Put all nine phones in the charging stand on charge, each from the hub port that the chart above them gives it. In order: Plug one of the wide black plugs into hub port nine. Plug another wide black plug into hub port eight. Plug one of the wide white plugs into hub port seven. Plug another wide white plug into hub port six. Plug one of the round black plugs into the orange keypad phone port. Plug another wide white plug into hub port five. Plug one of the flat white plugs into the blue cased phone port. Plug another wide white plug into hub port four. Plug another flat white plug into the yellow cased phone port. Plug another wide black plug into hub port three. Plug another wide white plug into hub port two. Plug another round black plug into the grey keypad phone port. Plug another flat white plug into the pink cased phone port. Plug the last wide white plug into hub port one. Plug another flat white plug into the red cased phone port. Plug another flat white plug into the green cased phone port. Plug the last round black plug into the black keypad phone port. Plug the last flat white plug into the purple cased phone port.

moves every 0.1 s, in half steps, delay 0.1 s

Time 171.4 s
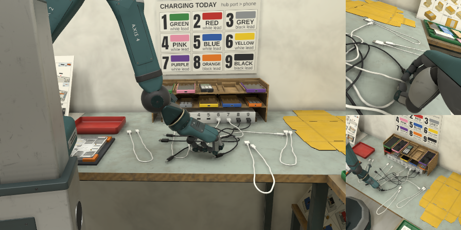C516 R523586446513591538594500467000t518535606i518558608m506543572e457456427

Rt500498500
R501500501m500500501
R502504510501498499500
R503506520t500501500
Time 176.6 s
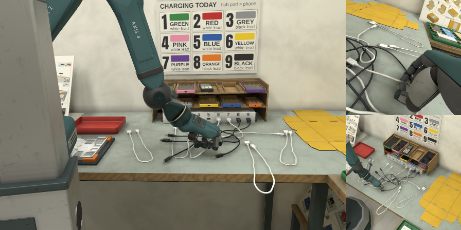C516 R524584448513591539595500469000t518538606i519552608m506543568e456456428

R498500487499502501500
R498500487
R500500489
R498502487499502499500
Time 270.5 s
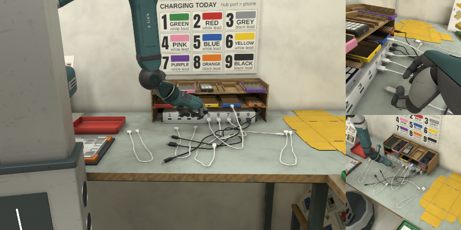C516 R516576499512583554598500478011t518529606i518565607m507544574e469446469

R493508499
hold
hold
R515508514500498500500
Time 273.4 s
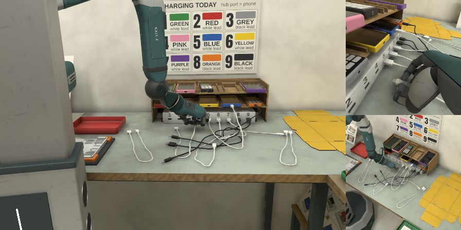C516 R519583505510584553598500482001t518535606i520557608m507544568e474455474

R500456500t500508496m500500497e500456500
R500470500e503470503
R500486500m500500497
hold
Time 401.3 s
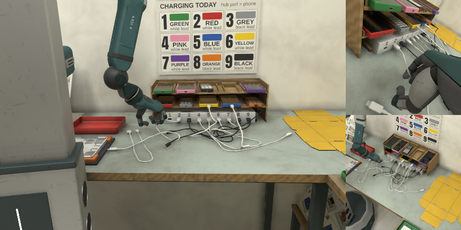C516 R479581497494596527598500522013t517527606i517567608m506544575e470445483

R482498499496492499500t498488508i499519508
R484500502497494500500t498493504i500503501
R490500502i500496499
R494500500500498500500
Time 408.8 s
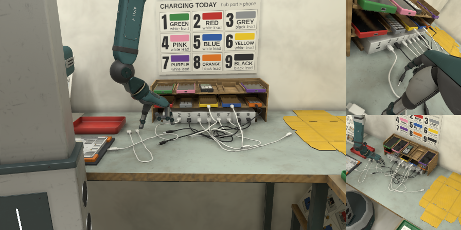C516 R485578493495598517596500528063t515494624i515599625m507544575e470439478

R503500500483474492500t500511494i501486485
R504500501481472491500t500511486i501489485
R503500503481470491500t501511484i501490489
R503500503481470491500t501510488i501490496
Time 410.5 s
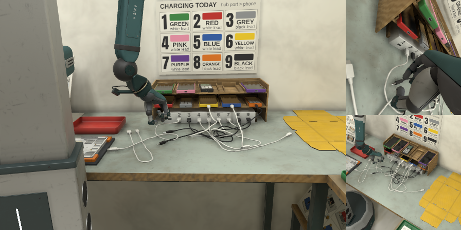C516 R487578492518597484565500576010t517528606i518563607m507544573e468438480

R501500499t500499501
hold
hold
hold
R501500501494488492500
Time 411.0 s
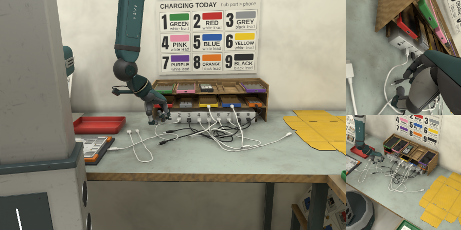C516 R487578492518597484565500576012t517528607i517566608m506543574e468438480

R504500501490478485500
R504500501488476481500
R503502500488476481500
R501502499490478482500
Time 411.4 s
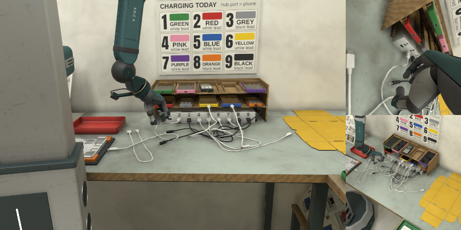C516 R489578492531593481553500585012t517528607i517566608m506543574e468439481

R503500500490480482500
R503500500491480480500
R500502500491482480500
R500502500492484482500
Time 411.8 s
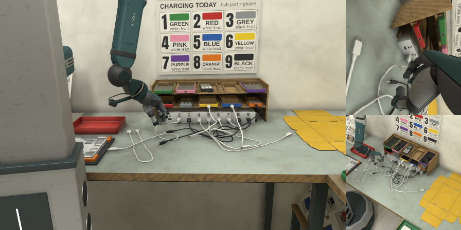C516 R490578492547586480539500592012t517528607i517566608m506543574e469443482

R503502500492486482500
R503502500495488485500
R501500501497492489500
R500500500498496493500
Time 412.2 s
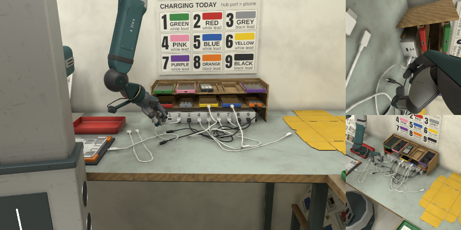C516 R491578492559579481530500595012t517528607i517566608m506543574e470447484

hold
hold
hold
R513510507
R526522513
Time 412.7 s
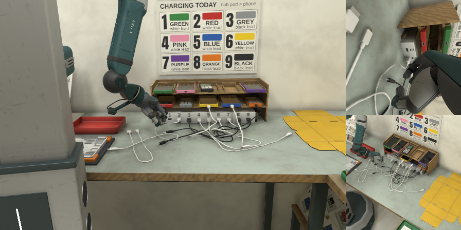C516 R491578492560578482529500596012t517528607i517566608m506543574e471448484

R530530515
R526534513500502500500
R516532507
R509526503
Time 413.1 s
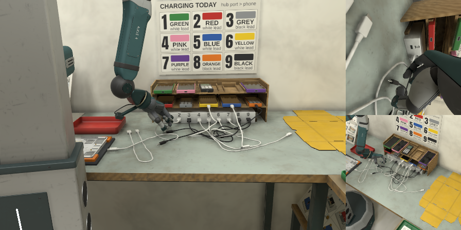C516 R497584495560578481530500596012t517528607i517566608m506543574e473453485

R503516500
hold
hold
R499500501t501505500i501495500
R500500503
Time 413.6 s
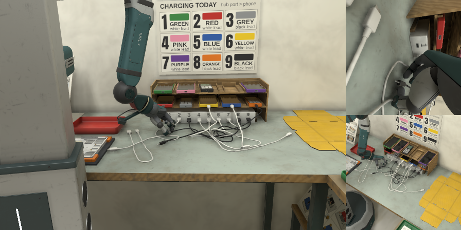C516 R498587495560578481530500595012t517528606i517567608m506543574e474457485

R502500504
Ri500495500
R500500503i500495500
Rt500501500
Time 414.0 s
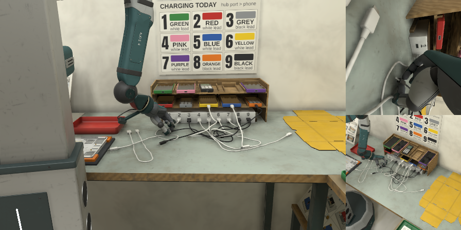C516 R498587496560578481530500595005t518533606i518562608m506543574e474457486

R500502503500500500500t500502500
Ri500499500
Rt501503498i501495498m500500499
Rt501508495i502491495m501500497
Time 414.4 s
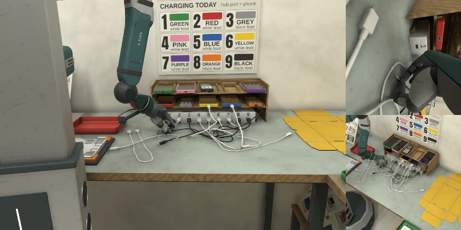C516 R498587496560578482530500596002t517534606i518558608m506543574e473457486

Rt501511494i502488493
R499500499t501508497i502491496m500500497
Rt500505498i501494497m500500497
R500500500t500501500i501497499m500500497
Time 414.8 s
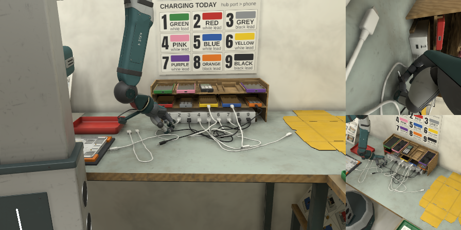C516 R498587496560578482529500596000t518536605i519556607m507543571e473457486

Rt500502500i500496499m500500497
Rt500501500i500497499m500500497
Rm500501498
R500502500499500501500
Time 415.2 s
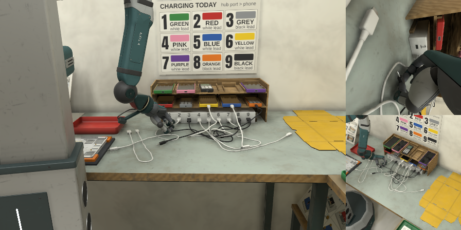C516 R498587496560578482529500596000t518535606i519556608m506543567e473457486

R503500500502506507500m500500501
R503500500505512515500t500501500
R504500501506516520500i500498500m500500502
R504500501508518521500i500499500m500500503
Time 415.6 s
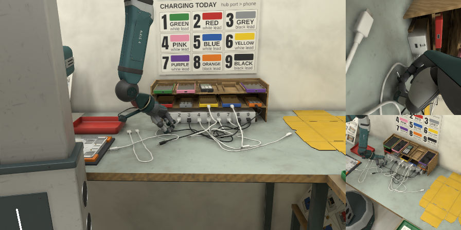C516 R498587496555581481533500594000t518535606i519556608m507544567e473455485

R506500500509520520500t500501500
R507500501509520520500m500500503
R507502501510520518500
R506500500510522518500m500500502
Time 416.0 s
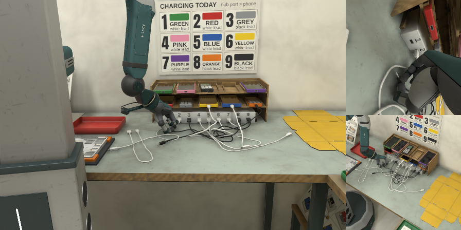C516 R498587496541589480545500589000t518535606i519556608m507544570e473450483

R506500500510524518500
R506502500512524517500
R506500500512526517500
R506500500515528517500m500500501
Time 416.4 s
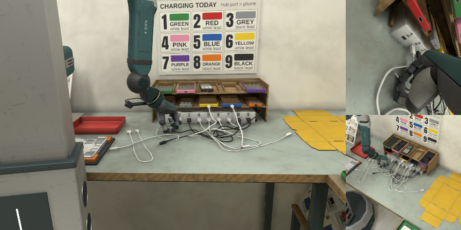C516 R498588497523596482561500579000t518534607i519556608m507544572e473448482

R506500500516528515500
R506500500516528515500
R506502500516530515500
R506502500516530512500
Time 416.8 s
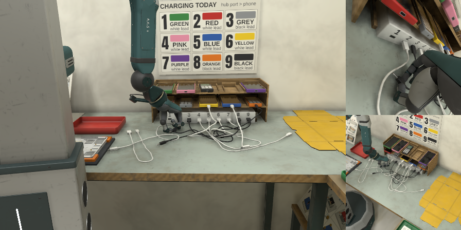C516 R499588497510599488575500566000t518534607i519556608m507543572e473447480

R504500498517530511500
R504500498519530509500
R504500498519530509500
R504500498519530509500
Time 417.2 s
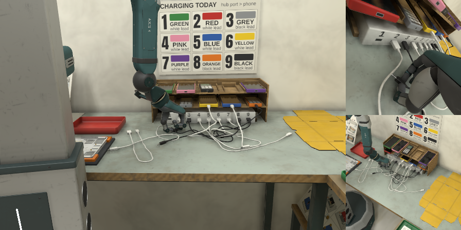C516 R500588497500600500588500548000t518534607i519556608m507543572e474448479

R504502498520530508500
R504502498521530506500
R501500499520528505500
R501502499521526504500
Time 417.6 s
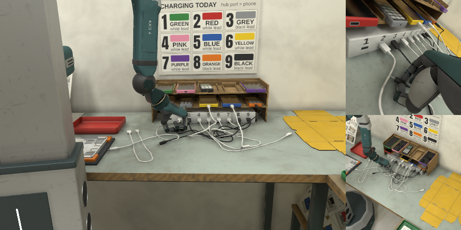C516 R500588498495598518597500524000t518534607i519556608m507543572e475449478

R501502499520526502500
R503500497521524501500
R503502497521522501500
R501502499521522501500
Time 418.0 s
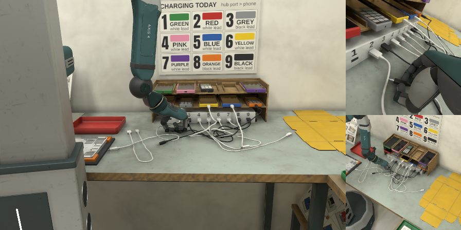C516 R501588498498594534600500505000t518534607i519556608m507543572e476452477

R503502500523520499500
R503502500521520498500
R501502499521518498500
R501502499520516497500
